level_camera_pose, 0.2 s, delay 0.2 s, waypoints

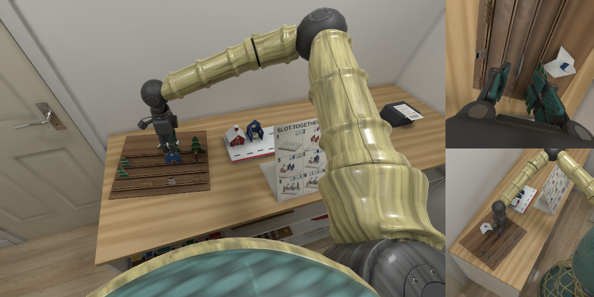R -211 604 558, 0 100 0, -11 0 99, 45. Base. Head -24 49. Camera 742, 0 75 66, 100 0 0
R447651390500600500489500599045 B500500500 E500500

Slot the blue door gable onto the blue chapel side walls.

R447653389500600500489500599045 B500500501 E504499
